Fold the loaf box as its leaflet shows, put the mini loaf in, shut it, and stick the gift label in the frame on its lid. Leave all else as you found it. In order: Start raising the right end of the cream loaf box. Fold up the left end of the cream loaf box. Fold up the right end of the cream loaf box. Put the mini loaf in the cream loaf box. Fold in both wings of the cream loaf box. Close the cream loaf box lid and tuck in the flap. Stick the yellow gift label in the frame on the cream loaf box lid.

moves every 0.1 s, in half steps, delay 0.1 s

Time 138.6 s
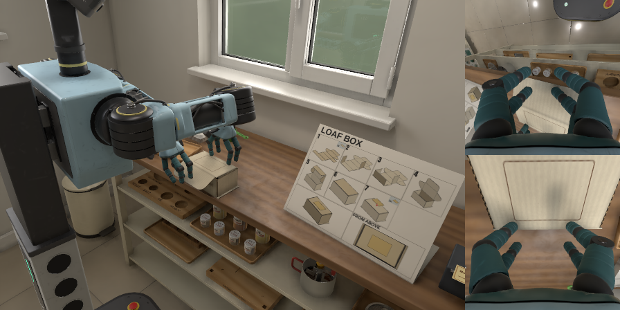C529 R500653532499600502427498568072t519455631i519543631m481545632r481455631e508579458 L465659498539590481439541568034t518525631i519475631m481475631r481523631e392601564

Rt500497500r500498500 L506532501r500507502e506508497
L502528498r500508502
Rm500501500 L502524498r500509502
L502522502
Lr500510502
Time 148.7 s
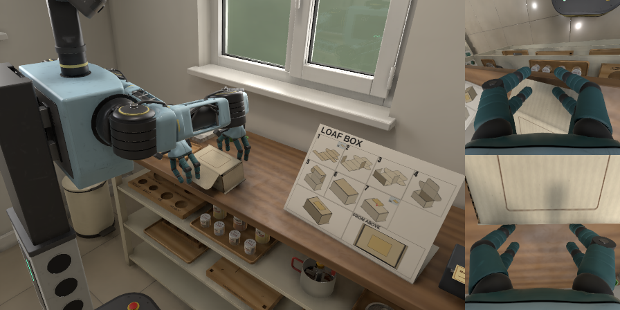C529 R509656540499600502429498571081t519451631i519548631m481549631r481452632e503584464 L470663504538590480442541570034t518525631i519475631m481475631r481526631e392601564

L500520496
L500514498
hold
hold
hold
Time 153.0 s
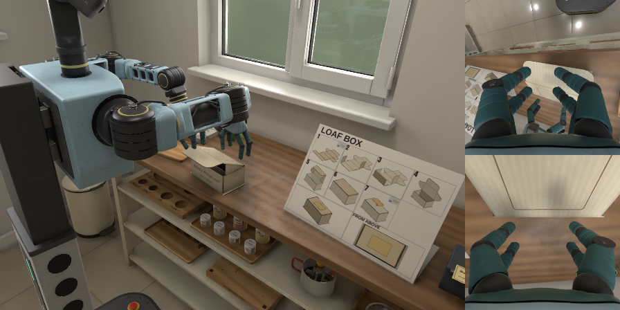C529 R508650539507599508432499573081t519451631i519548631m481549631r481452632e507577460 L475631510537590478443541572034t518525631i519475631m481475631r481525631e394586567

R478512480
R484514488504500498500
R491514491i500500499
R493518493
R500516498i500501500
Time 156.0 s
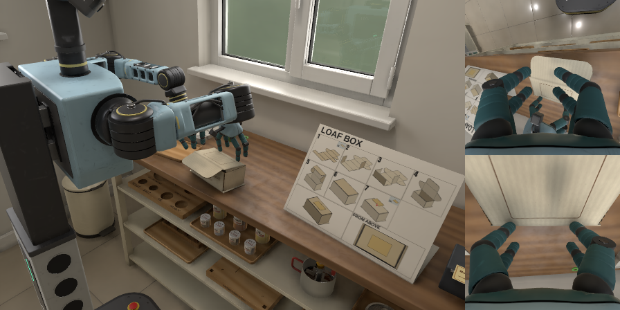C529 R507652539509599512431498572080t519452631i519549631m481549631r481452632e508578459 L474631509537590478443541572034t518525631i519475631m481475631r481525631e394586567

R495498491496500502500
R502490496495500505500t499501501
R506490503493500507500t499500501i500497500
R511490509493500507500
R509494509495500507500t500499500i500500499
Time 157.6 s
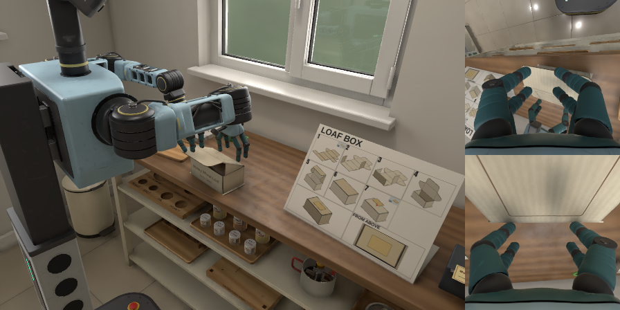C529 R508653539504600507431498572081t518451631i519549631m481549631r481452632e506580461 L473635507538590478443541572034t518525631i519475631m481475631r481525631e393587567

L482544484
L482564482
Rt501500501 L482582482
L484588486
Ri500499501 L487582489
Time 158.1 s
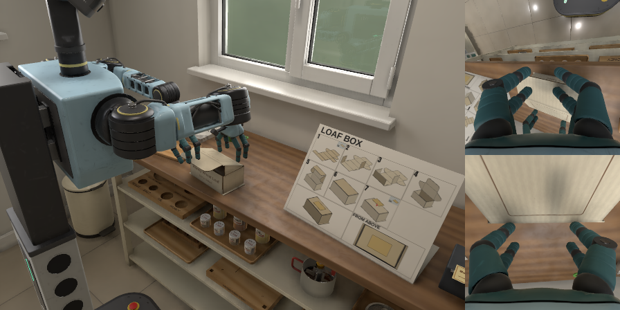C529 R508653540504600507431498572081t519451631i519549631m481549631r481452632e505580462 L470646505538590478443541572034t518525631i519475631m481475631r481525631e392593566

L491572493
L498558496
R500508498500502500500 L502546500r500501500
L502530500
hold
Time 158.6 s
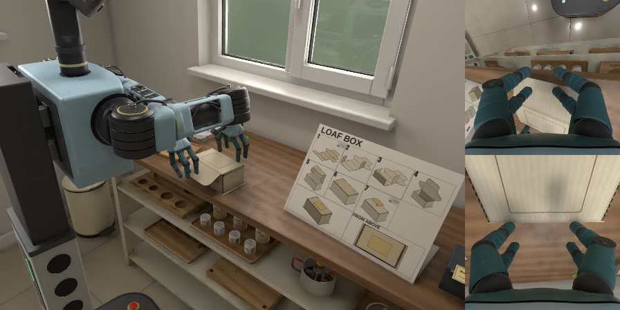C529 R508653540504600507431498572081t519451631i519549631m481549631r481452632e505581462 L469658504537590478444541572034t518525631i519475631m481475631r481524631e391598565

hold
Lr500502500
hold
Rt500501500 Lr500503500
L502502500500498500500
L504512500
L506522499500496500500r500504501
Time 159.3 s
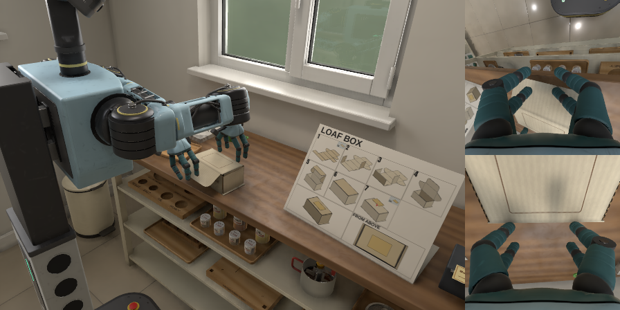C529 R508653540504600507431498572081t519451631i519549631m481549631r481452632e505581462 L469659504538590479443541572034t518525631i519475631m481475631r481524630e391599565

L506528497
L504528498
L502526500r500504502
L502524502r500505502
Ri500499500 L502518502
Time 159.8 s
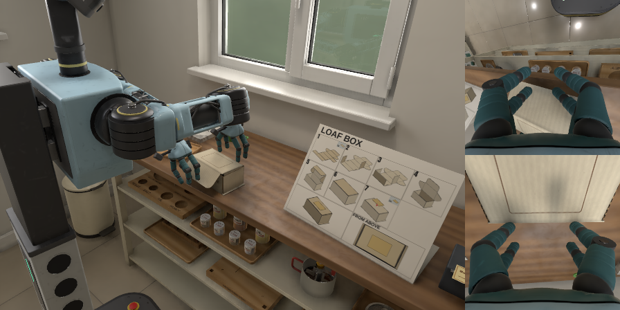C529 R508653540504600507431498572081t518451631i519549631m481549631r481452632e505581462 L470664504538590479442540571034t518525631i519475631m481475631r481525631e392601564

hold
hold
L502502500
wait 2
L500488498
L500474498r500502500e505484505
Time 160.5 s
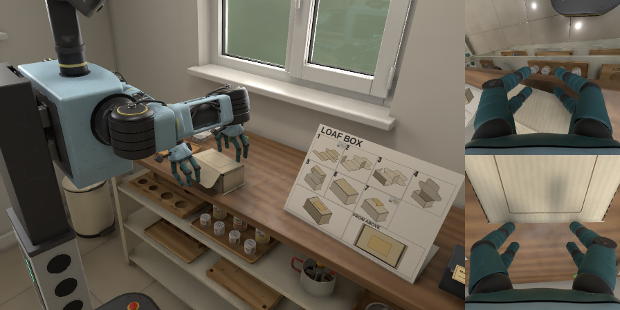C529 R508653540504600506431498572081t518451631i519549631m481549631r481452632e505581462 L470665504538590479442541571034t518525631i519475631m481475631r481527632e392602563

Rt501502500 L504464500
L508460503r500501500
R498506496 L513462509r500500499
Ri500499500 L514466513r500499500
L511476511r500498500
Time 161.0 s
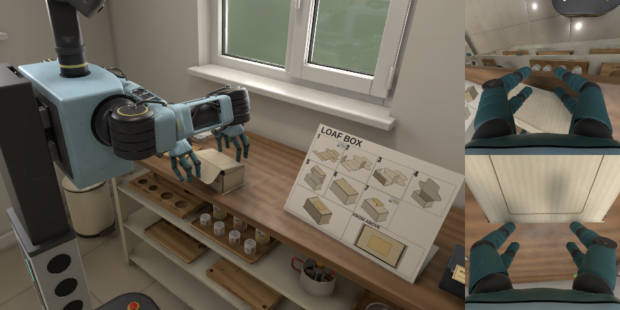C529 R508653540504600507431498572081t519451631i519549631m481549631r481452632e505581462 L471658505538590479442541570034t518525631i519475631m481475631r481528631e393598565

Lr500498500
Lr500497500
Ri500499501 Lr500497499
hold
Lr500497499
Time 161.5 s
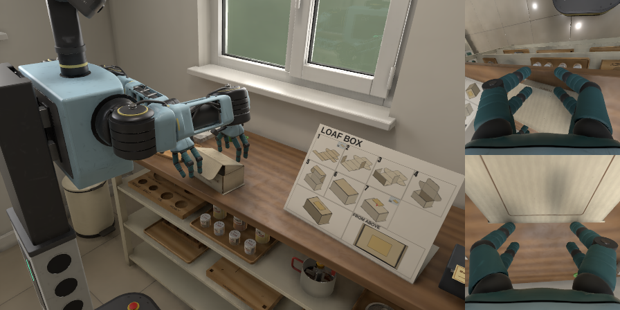C529 R508653540504600507431498572082t519451631i519549631m481549631r481452632e505581462 L472657506538590479442541570034t518525631i519475631m481475631r481527631e393597565

Lr500497499
L504496502
Ri500498501 L511492509
L518484516r500497500
L525480521
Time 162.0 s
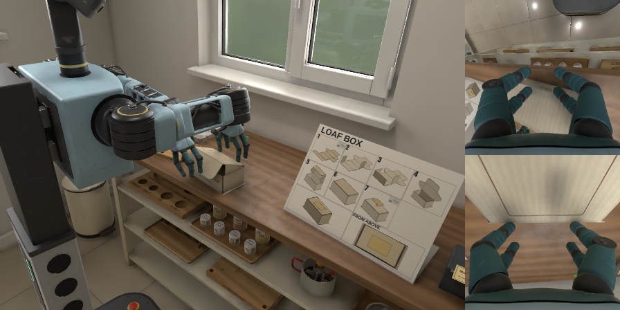C529 R508653540504600507431498572081t519451631i519549631m481549631r481452632e505581462 L473656507538590479442541570034t518525631i519475631m481475631r481526631e393597565

L527478523r500497500
L527478525
L525480523
Rt500501501 L518486518
hold
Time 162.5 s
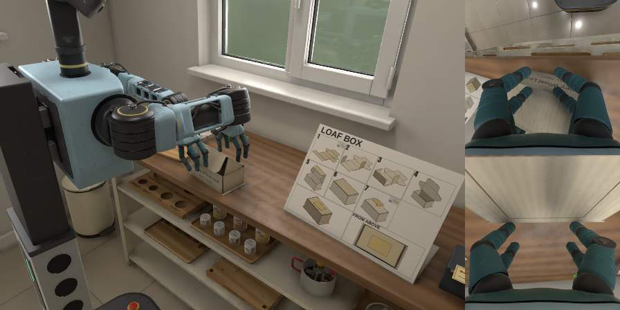C529 R508653540504600507431498572081t519451631i519549631m481549631r481452632e505581462 L477652511538590479442541570034t518525631i519475631m481475631r481525631e395595565

hold
hold
Ri500498500
Rt501501500
L504498500
L508496501500486500500
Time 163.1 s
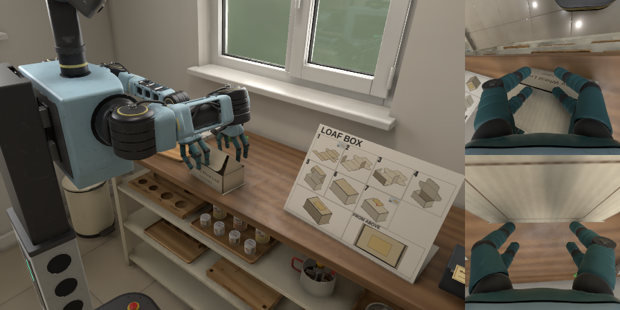C529 R508653540504600506431498573081t518451631i519549631m481549631r481452632e505581462 L478652512538590479442541571034t518525631i519475631m481475631r481525631e395595565

L514494502502470500500
L514496500502460500500
Rt501502500 L510498501502456498500
L497496508500464498500
L486492520500474498500
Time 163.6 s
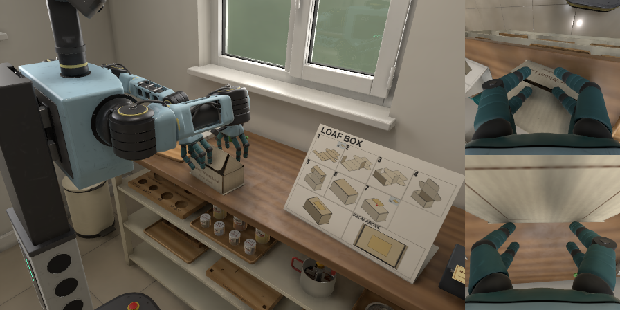C529 R508653540504600507431498572081t518451631i519549631m481549631r481452632e505581462 L480652512542590489428540556034t518525631i519475631m481475631r481524631e396596565

L477488531500482500500r500501500e469486512
L474486537500486500500r500502500
L474488539500488502500
L476490539500490502500
L483494530
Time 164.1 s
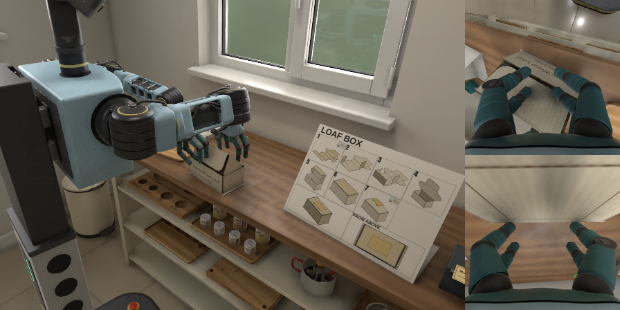C529 R508653540504600507431498572081t519452631i519549631m481549631r481452632e505581462 L475649519543590493422541548034t518525631i519475631m481474631r481525631e389593567

Lm500501499
Ri500497501
Rt501501501 Lm500502499
hold
Lm500502500
L500502500
Rt501501500 L500508500500498500500
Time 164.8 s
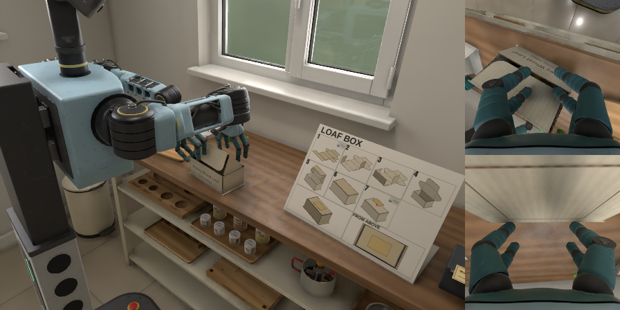C529 R508653540504600506431498572081t519451632i519549631m481549631r481452632e505581462 L474649521542590493422540547034t518525631i519475631m481474631r481525631e387593567

L500516498500496500500
L496524496500494500500
L493528495500494500500
L491532493
L491532491
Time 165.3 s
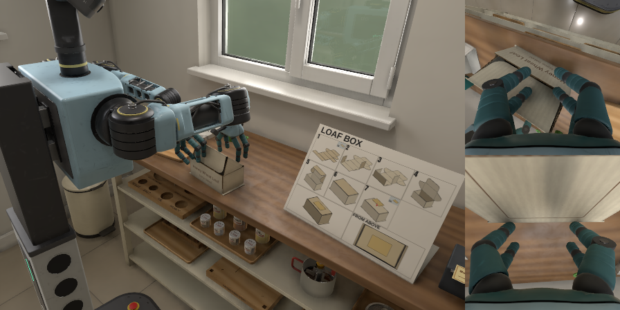C529 R508653540504600507431498572081t519451631i519549631m481549631r481452632e505581462 L474652520543590494421541545034t518525631i519475631m481475631r481525631e387595567

L493526493m500502501
hold
Ri500497500 Lm500501501
hold
hold
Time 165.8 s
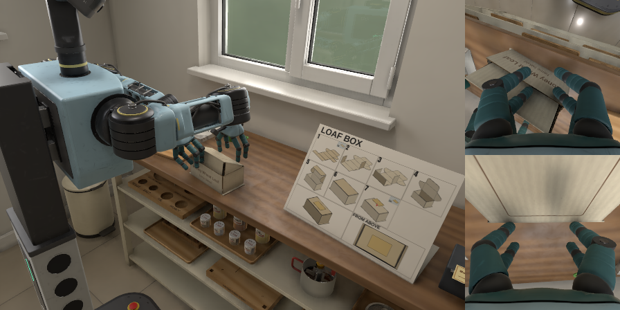C529 R508653540504600507431498572081t519451631i519549631m481549631r481452632e505581462 L473656519543590494420541545034t518525631i519475631m481476632r481525631e386597566

Rt500502500 L495494493m500499500
L489484489
L489464489500512496500
L490444497497526492500m500499500
L497430510497538490500
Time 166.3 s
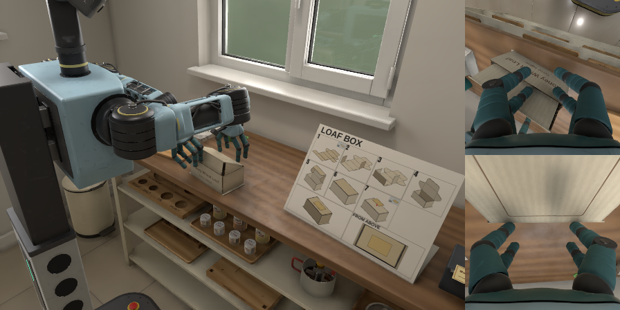C529 R508653540504600506431498573081t519451631i519549631m481549631r481452632e505581462 L471652518544590492423542548034t518525631i519475631m481475632r481525631e385595567

L505426522497544488500
Ri500497501 L514428533497546488500
L521436540497544488500
L531460545497536490500
L538486546497524492500
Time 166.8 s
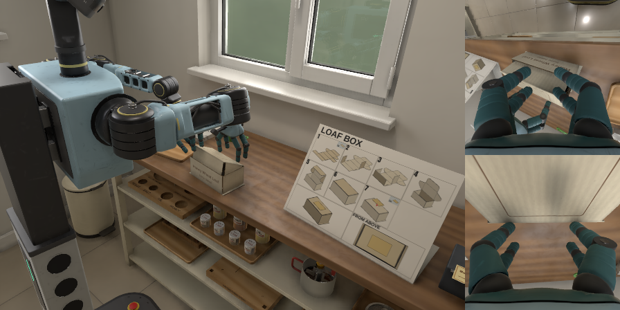C529 R508653540504600507431498573081t519451631i519549631m481549631r481452632e505581462 L474639525546586476444548568034t518525631i519475631m481475632r481525631e380589569

L528512529e514502498
L511528511
L495532495
L488532487
L486532487
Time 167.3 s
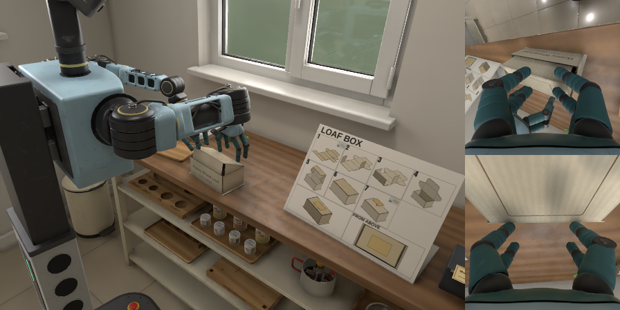C529 R508653540504600507431498573081t519451631i519549631m481549631r481452632e505581462 L475644527546585474448550569034t518525631i519475631m481475632r481525631e381590568

L488532487
L493524491
hold
hold
Lr500502501
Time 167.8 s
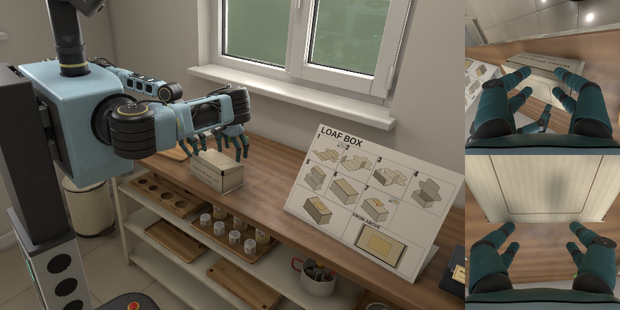C529 R508653540504600507431498573081t519451631i519549631m481549631r481452632e505581462 L474647526546585474448550569034t518525631i519475631m481475632r481525631e380592568

hold
hold
hold
L498510496
L497518494
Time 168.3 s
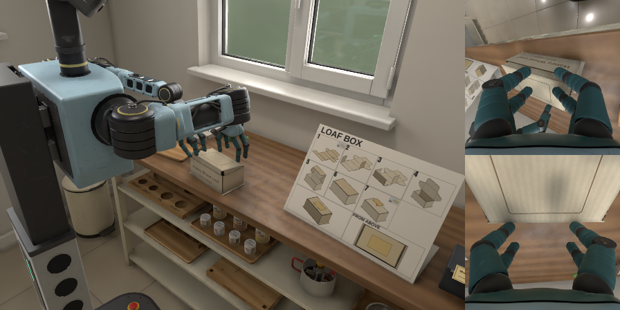C529 R508653540504600507431498573081t519451631i519549631m481549631r481452632e505581462 L474647526546585474448550569034t518525631i519475631m481475632r481525631e380592568

L497524494r500502501
Rt500503500 L498526496
L498524498
Rt500503501 L498520498
L500514498r500503500
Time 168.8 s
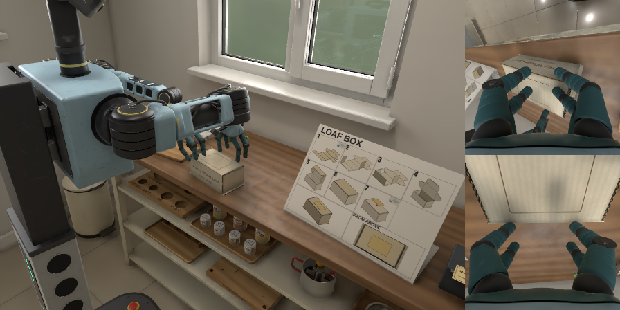C529 R508653540504600507431498573081t519452631i519549631m481549631r481452632e505581462 L474652525546585474448550569034t518525631i519475631m481475632r481525631e380594568

Rt500502501
hold
Ri500498501 Lr500505501
Lr500506502
hold
R500504498 L502500498r500507502
R498482498 L500478498
R501462494502498498500t500505500i500495500m500494501r500504500 L496456502r500508502
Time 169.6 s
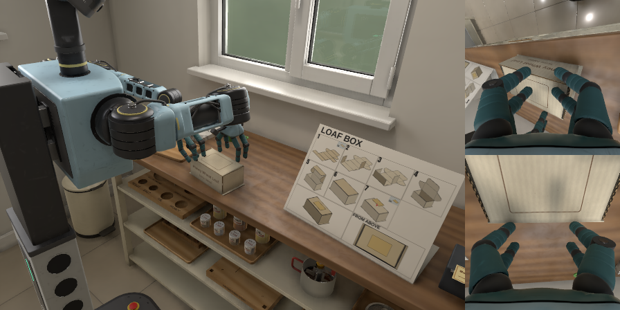C529 R508653540504600506431498573080t519452632i519548632m481549631r481452632e505581462 L474652526546585475448549569034t518525631i519475631m481475632r481524631e380594568

R520454467501486490500i500496500 L481444530r500507501
R545460434500474480500t500508499i500492499m500489500r500509499e548452442 L465444559r500499500
R563476406499464474500t500509500i500490500m500490500r500511500e557450423 L449452582r500496499
R572486393498460470500t500509500i500489500m500489500r500511500e558452409 L446462587e432470500
R571490387497458470500t500511500i500488500m500489500r500512500e553458401 L460474567
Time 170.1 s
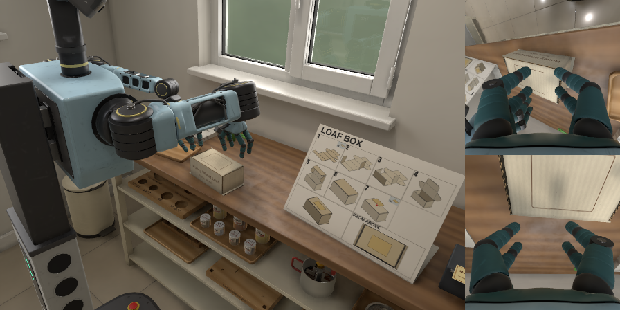C529 R515646529515598509421507561058t519463631i519537632m481537631r481462631e514572451 L467643536547585474448550569034t518525631i519475631m481475632r481527632e370589568

R566490390497460472500t500504499i500494499m500494499r500506499e547468400
R547494416498470480500t500515497i500478495m500477495r500522495e539510417
R526496451497482488500t500504499i500494499m500494499r500506499e529554438
R512500479497492494500t500515497i500478494m500479494r500522494e518592462 Le504500500
Rt500496502i500507502m500508502r500494502e507610475
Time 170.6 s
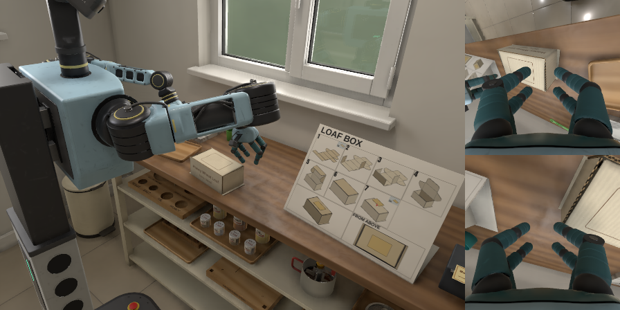C529 R524645515525596512412518545028t519476629i519521629m481520629r481479629e521575435 L465641541546585474448550569034t518525631i519475631m481475632r481526631e367587568

Re498616480 L498500500
Rt500492502r500488503e488618485
Re479616490
Re470616498
R502500496m500501500e460614503
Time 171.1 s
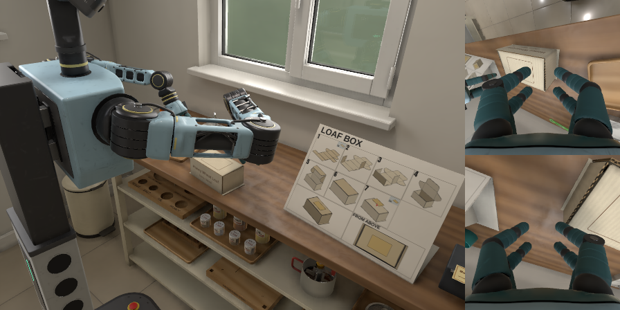C529 R524645515526596511412518544040t519472631i519528631m481528631r481472631e520596432 L464641541546585474448550569034t518525631i519475631m481475632r481526631e366587568

R505500487500498498500t500505500i500495500m500495500r500505500e458604499
R523498459499488490500r500505500e478572464
R542496429500474480500t500505500i500495500
R558496407499466472500t500504499i500493499m500493499r500506499
R565496398498460468500t500511497i500483495m500483495r500517495
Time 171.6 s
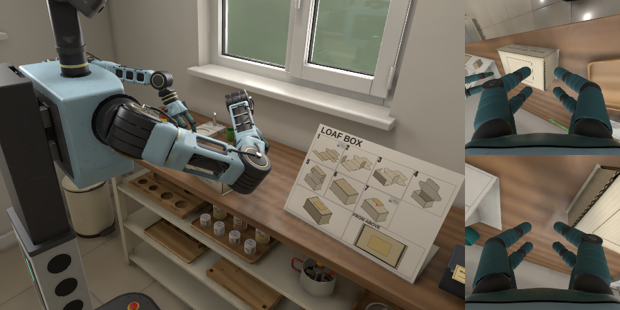C529 R529644507531594514410525535029t519477631i519523631m481523631r481477631e517609423 L464641542546585474448550569034t518525631i519475631m481475632r481526631e366588568

R566498396498458468500t500501500i500499500m500499500r500501500
R568498395496456468500t500498501i500504501r500497501
R568496393497456470500m500508502
R568494391497456470500
R566490394498458470500t500499500
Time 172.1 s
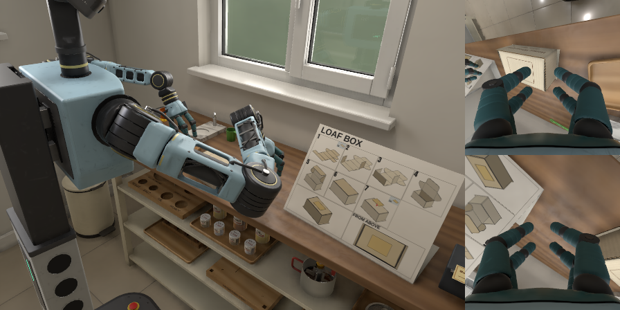C529 R542644487545586524411544509027t519478631i519522631m481522631r481479631e518603397 L465641541546585474448550569034t518525631i519475631m481475632r481526631e366588568

R564488396498458470500
R562488394498458470500
R564488392498456468500r500499500
R565490388498456468500
R567492387498456468500
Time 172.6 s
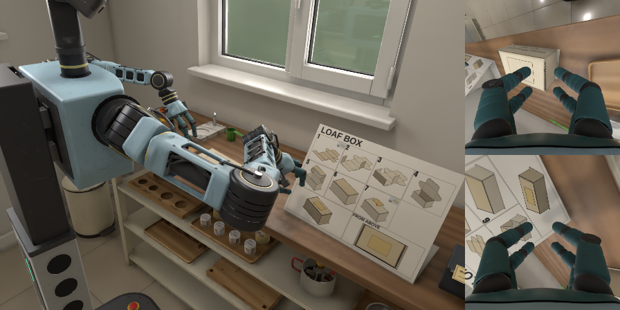C529 R555642467553576538423562484029t519478631i519522631m481522631r481478631e511587372 L465641541546585474448550569034t518525631i519475631m481475632r481526631e367588568

R570492389498456470500
R570492391498458470500
R572490391498458470500
R572492389498458470500
R571492387498456468500
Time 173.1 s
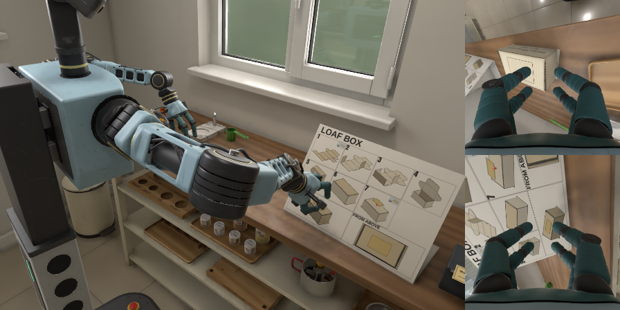C529 R569642445554566552444574464029t519478631i519523631m481522631r481477631e501570362 L465641541546585474448550569034t518525631i519475631m481475632r481526631e367588568

R566492396498460470500
R546494426499470478500
R525494459
hold
hold
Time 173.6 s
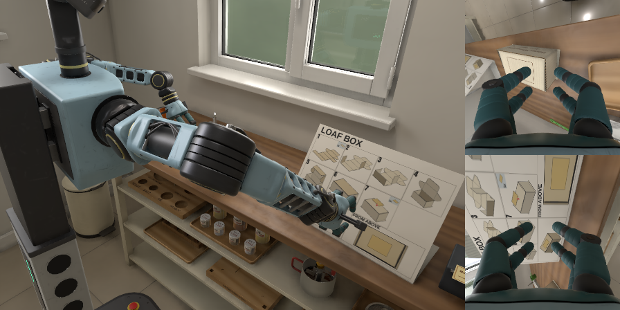C529 R577641432551559562462581454029t519478631i519523631m481522631r481477631e501563364 L465641541546585474448550569034t518525631i519475631m481475632r481526631e367588568

hold
R496498500
B500499500
B501494500
B502485500
B503474501
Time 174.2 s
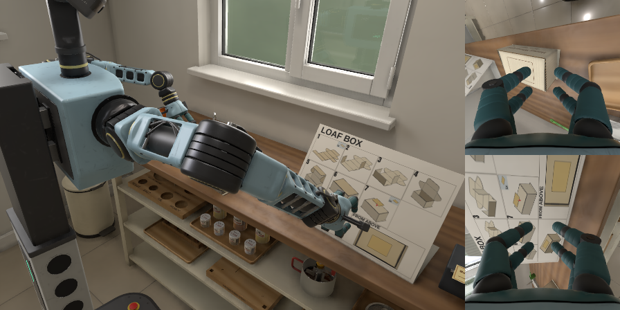C529 R579640430552559562463581454029t519478631i519523631m481522631r481477631e503563362 L466641540547585474448550569034t518525631i519475631m481475632r481526631e369588567

B504464501
B505455501
B505448501
B506442501
B507437501
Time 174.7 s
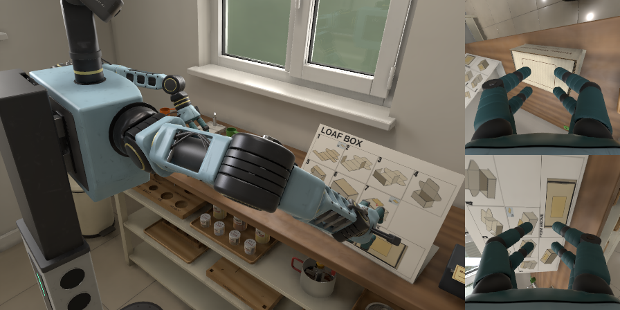C529 R597641415551559562463581454029t519478631i519523631m481522631r481477631e521563347 L484641524546585474447550569034t518525631i519475631m481475632r481526631e386588551

B508435501
B507435501
B507437501
B507440501
B506445501
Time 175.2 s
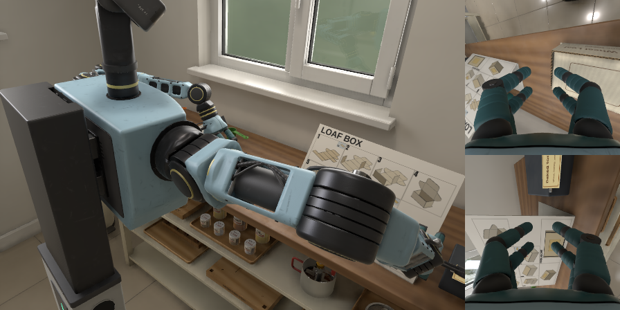C529 R622641394551559563463581454029t519478631i519523631m481522631r481477631e546563325 L508641502546585475447549569034t518525631i519475631m481475632r481526631e410588529

B505451501
B505459501
B504469501
B502480501
B501490500
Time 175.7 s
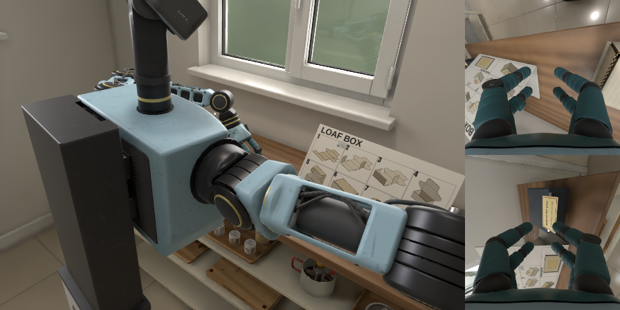C529 R636641382550559563463581454029t519478631i519523631m481522631r481477631e561563313 L522641490546585475447549569034t518525631i519475631m481475632r481526631e424588516

hold
hold
hold
hold
hold
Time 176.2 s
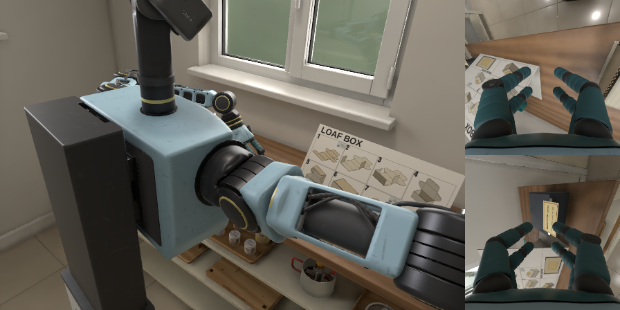C529 R637641382551559563463581454029t519478631i519523631m481522631r481477631e561563313 L523641490547585475447550569034t518525631i519475631m481475632r481526631e425588516

hold
hold
hold
R503528512
R512558521
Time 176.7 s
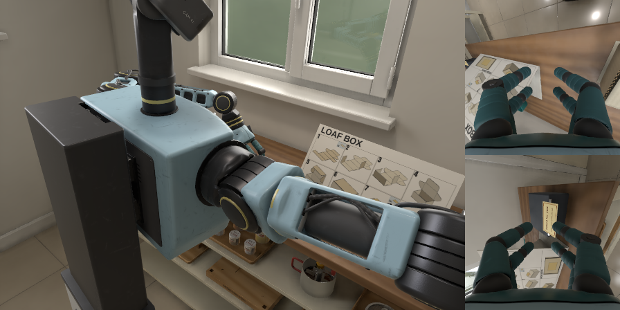C529 R637641381551559563463581454029t519478631i519523631m481522631r481477631e562563313 L523641490546585475447550569034t518525631i519475631m481475632r481526631e425588516

R520582530
R522586530
R514564520
hold
hold
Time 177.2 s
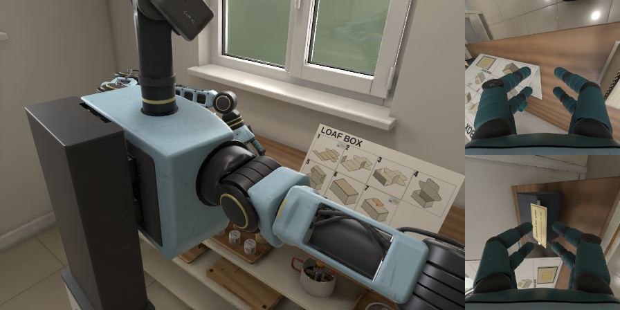C529 R641656386550559563463581454029t519478631i519523631m481522631r481477631e566578315 L523641490546585475447549569034t518525631i519475631m481475632r481526631e425588516

hold
hold
hold
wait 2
R494498503
hold
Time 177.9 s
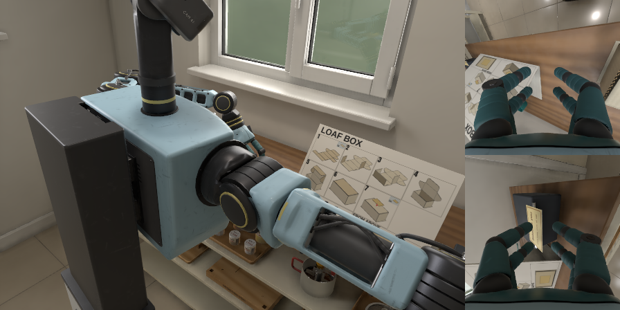C529 R641656386551559563463581454029t519478631i519523631m481522631r481477631e566578315 L523641490546585475447550569034t518525631i519475631m481475632r481526631e425588516

hold
hold
hold
R499500510500498500500t500503500i500496500m500496500r500504500
R506502515t500508498i500488496m500489497r500512497
R508504513t500503500i500497500m500497500r500503500 Le502500500
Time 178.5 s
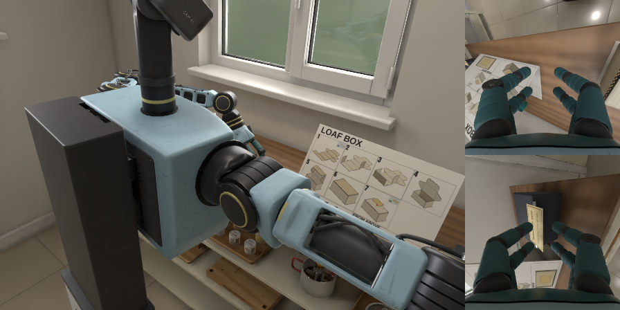C529 R641656388550559563463581454018t519482630i519517630m481517630r481483630e566580315 L523641490547585475447550569034t518525631i519475631m481475632r481526631e425588516

R505502507500500500500t500509497i500485495m500486495r500514495
Rt500498501i500503501m500503501r500497501
Rt500501501i500500501m500500501r500500501
R500500504t500501500i500499500m500499500r500502500
R508502513t500501501i500501502m500501502r500499502
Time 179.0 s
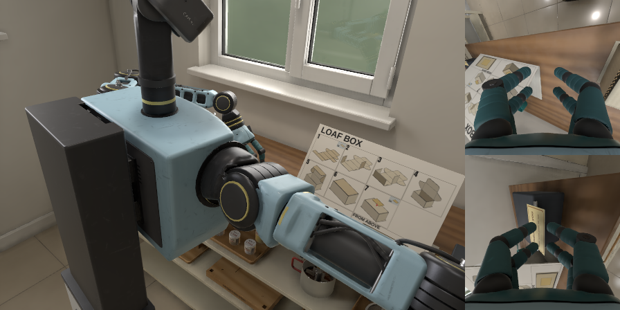C529 R642657389550559563463581454012t519485630i519514630m481514630r481486630e567582316 L523641490547585475447550569034t518525631i519475631m481475632r481526631e425588516

R510502513t500506498i500491497m500491497r500509497e501528506 Le502500500
Rt500500501i500502501m500502501r500498501e494534497
Rm500502501r500498501
Rt500501501i500501502m500501502r500499502
Rt500504500i500498501m500498501r500502501
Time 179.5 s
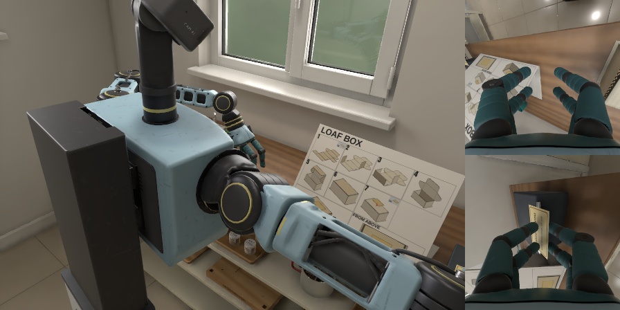C529 R644657391550559563463581454010t519487631i519513631m481513631r481487631e567586316 L523641490547585475447550569034t518525631i519475631m481475632r481526631e425588516

Rt500505500r500504500
R496498500t500505500i500495500m500496500r500505500
Rt500504500i500495500m500496500r500505500
Rt500505500i500495500m500496500r500504500
Rt500499500i500495500m500496500r500505500
